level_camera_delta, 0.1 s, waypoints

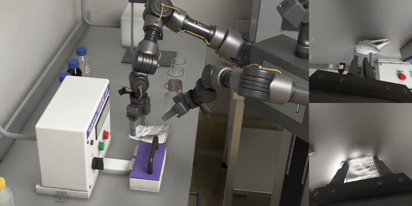R -36 1122 1690, 0 100 0, 44 0 90, 74. L 73 1054 1670, -66 71 24, -42 -8 -90, 16. Camera 1135, 1 51 86, 100 -3 0

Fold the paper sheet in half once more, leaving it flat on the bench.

R500506501500501500501 L500500500499501500500
